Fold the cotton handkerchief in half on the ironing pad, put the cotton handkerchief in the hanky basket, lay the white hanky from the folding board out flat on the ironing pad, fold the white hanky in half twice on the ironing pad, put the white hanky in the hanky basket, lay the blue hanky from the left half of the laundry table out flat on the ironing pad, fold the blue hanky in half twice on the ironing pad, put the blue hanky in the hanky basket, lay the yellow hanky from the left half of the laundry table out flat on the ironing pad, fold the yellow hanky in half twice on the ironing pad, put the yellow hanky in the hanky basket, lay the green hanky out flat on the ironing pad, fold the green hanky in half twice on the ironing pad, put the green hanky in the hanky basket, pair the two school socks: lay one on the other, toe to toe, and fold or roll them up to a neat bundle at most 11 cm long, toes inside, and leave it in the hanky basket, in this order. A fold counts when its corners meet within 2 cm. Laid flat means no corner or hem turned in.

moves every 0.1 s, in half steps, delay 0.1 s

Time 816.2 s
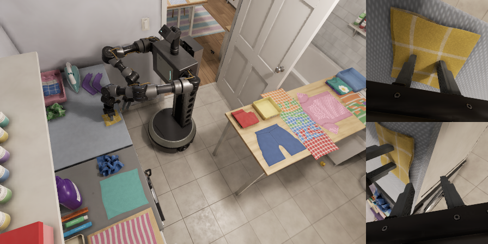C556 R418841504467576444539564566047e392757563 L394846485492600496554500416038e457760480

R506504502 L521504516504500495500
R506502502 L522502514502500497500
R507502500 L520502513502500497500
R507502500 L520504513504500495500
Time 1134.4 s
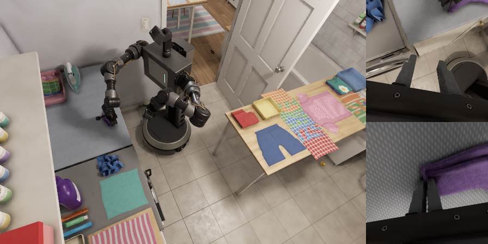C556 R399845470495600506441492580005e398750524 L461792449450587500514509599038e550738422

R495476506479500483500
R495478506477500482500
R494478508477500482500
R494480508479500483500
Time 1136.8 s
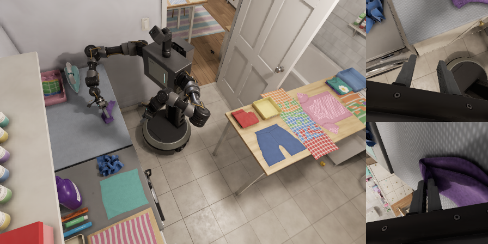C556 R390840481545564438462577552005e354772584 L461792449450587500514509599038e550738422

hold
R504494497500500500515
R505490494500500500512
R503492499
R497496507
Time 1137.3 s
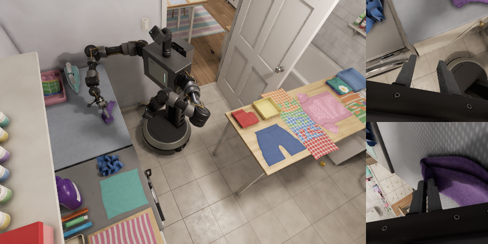C556 R390839481545564438462577552006e354771583 L461792449450587500514509599038e550738422

R491496514
R489496514
R488496516
R487498518
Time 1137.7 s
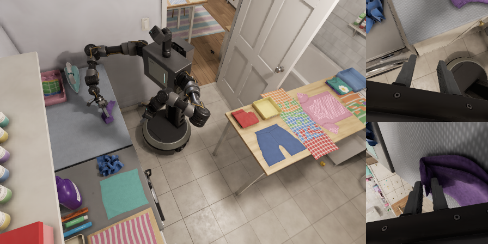C556 R389838483545564438462577552017e354771585 L461792449450587500514509599038e550738422

R486498520
R487498518
R489498513
hold
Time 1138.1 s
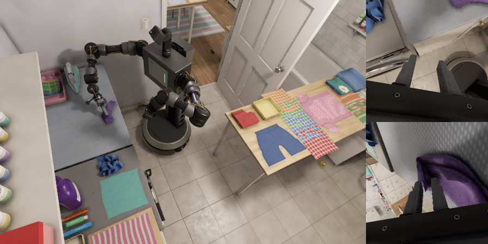C556 R386838487545564438462577552017e353770589 L461792449450587500514509599038e550738422

hold
hold
hold
hold
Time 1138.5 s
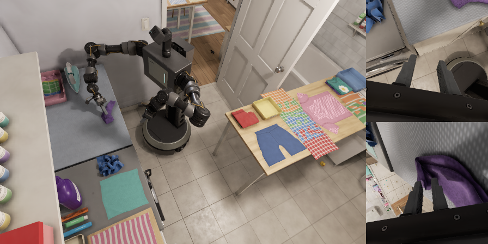C556 R386838487545564438462577552017e353770590 L461792449450587500514509599038e550738422

hold
R500494500506500505500
R500486500513498511506
R500478500519498516500
R497476501526498519506
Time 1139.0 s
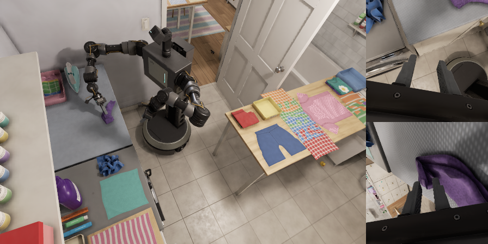C556 R385835487542572444457570557023e354764586 L461792449450587500514509599038e550738422

R498476499529498523500
R500480496529498523500
R505488489529498523500
R510494485529498523504
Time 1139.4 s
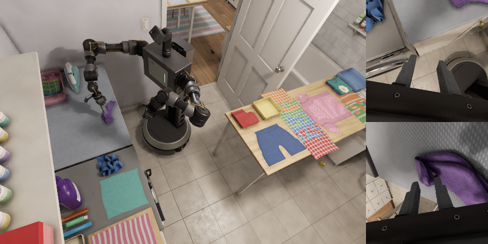C556 R385832487532585458448553567027e356755578 L461792449450587500514509599038e550738422

R511498481529498523500
R514500480529498523500
R514498480527500522500
R512498479527500522503
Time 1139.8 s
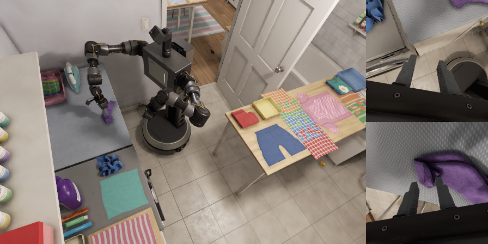C556 R388831483518596477440529575031e365745560 L461792449450587500514509599038e550738422

R511498481527498522500e580466408
R514504480529498523500e586478410
R514514480526498524500e588498411
R513530482525498521500e587516418
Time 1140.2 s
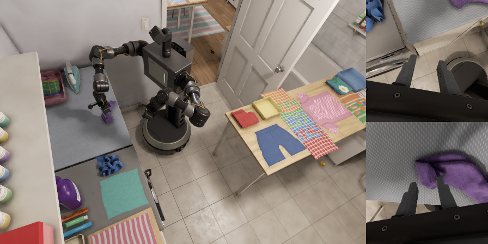C556 R390832479503600497437504578034e380739542 L461792449450587500514509599038e550738422

R508540484519498516500
R505546489513498511500
R502546496506500505500
R500544500
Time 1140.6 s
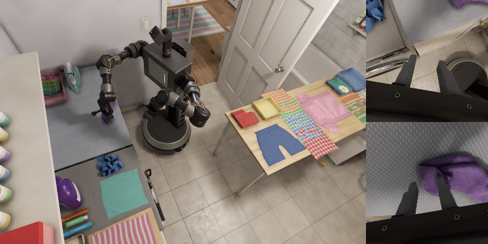C556 R392841476493599510437488576034e396746526 L461792449450587500514509599038e550738422

R499532502
R502522501
R500510500
R500506500499500502495
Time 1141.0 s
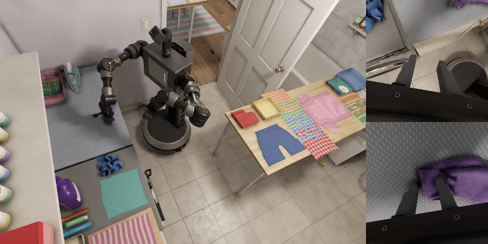C556 R392845476492599509437488577034e396750526 L461792449450587500514509599038e550738422

R499506502
R498506504500500500500
R496504505502500501504
R496504503502500501504
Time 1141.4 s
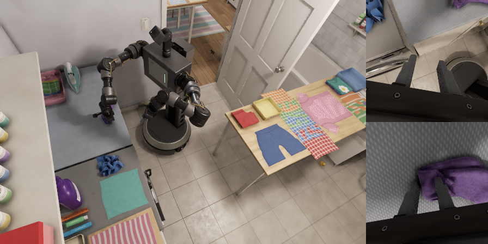C556 R392846476491599510437487577027e396750526 L461792449450587500514509599038e550738422

R496506503502500501504
R496506503500500500504
R496506505500500500504
R496506505500500500504
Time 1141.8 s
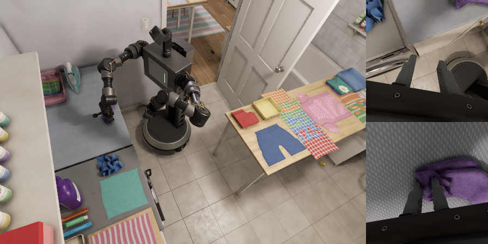C556 R391845477490599511437485576016e396750525 L461792449450587500514509599038e550738422

R496506505502500501504
R498506504500500500504
R499506502500500500504
R499506502500500500505
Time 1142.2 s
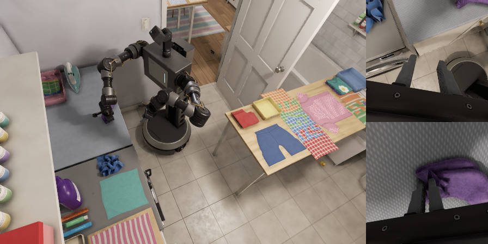C556 R390845478490599512437484576007e396749525 L461792449450587500514509599038e550738422

hold
hold
R500506500501498498504
hold
R499506502498500499500
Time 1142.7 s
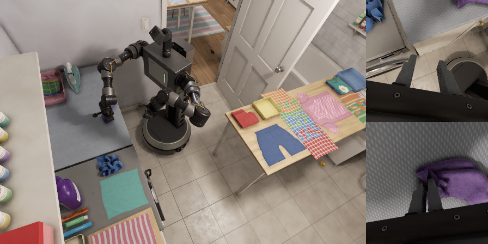C556 R390845478490599512437484576006e396749525 L461792449450587500514509599038e550738422

hold
hold
hold
R500502500496504503500
R499496502493508505500
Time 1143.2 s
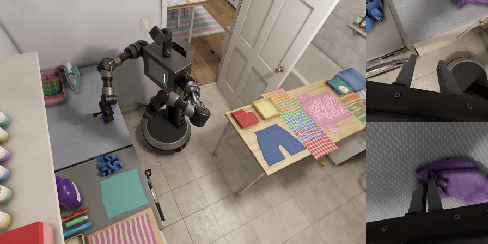C556 R390845478490599512437484576006e396749526 L461792449450587500514509599038e550738422

R498488504487514509500
R498480504483518512500
R498476508480518513500
R497476510480518510500
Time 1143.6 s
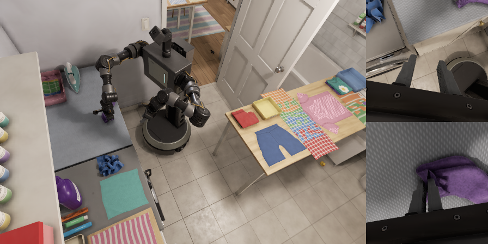C556 R390843478484599505445487583006e392746529 L461792449450587500514509599038e550738422

R497476510480518510500
R497480512480518510500
R497482516479516507500
R495484515476514504500
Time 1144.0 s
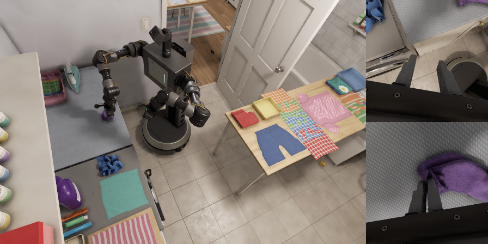C556 R390838481475597492458497591006e385741536 L461792449450587500514509599038e550738422

R494488517474514503500
R493492519473514500500
R495492520473512500500
R494492517473510500500
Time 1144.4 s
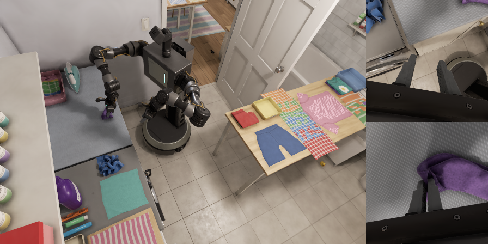C556 R388835484472593477467514593006e377740545 L461792449450587500514509599038e550738422

R496496518472510498500
R493498519474508494500e462506546
R493500519474506490500e458512555
R493502519475506488500
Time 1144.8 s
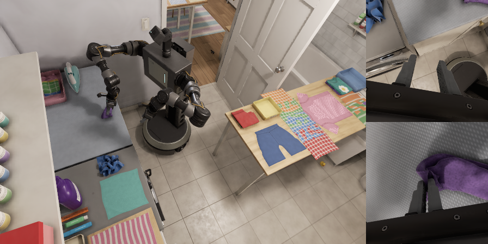C556 R387834488472588461473532591005e370741554 L461792449450587500514509599038e550738422

R496504518473504487500
R494502517473502487500
R496504518474502485500
R496504518474504485500
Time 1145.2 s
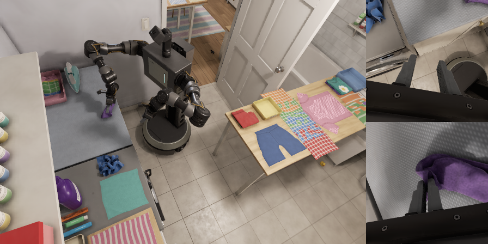C556 R386835491478582448479548585005e363747565 L461792449450587500514509599038e550738422

R496504518477504484500
R493506519477506482500
R494510522478506481500
R493512523482508478500
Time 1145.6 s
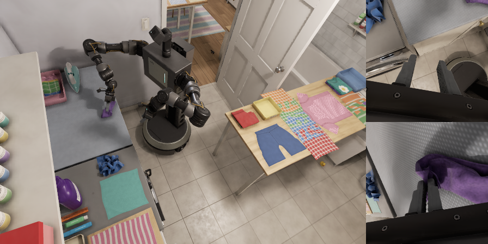C556 R385836495484575435488564576005e355757581 L461792449450587500514509599038e550738422

R494512522485508480500
R494510517487506480500e490534562
R496510513490504484500
R497506510494504490500
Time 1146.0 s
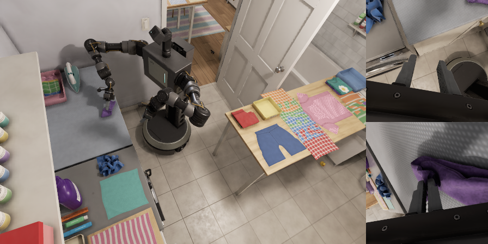C556 R384838499491569428502573569005e352767596 L461792449450587500514509599038e550738422

hold
R501500503499500497500
R500500500
hold
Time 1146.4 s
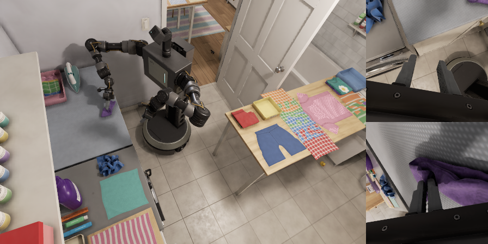C556 R384839500493567426506574567005e352769600 L461792449450587500514509599038e550738422

hold
hold
R500496496500500500515
R501492494500500500514
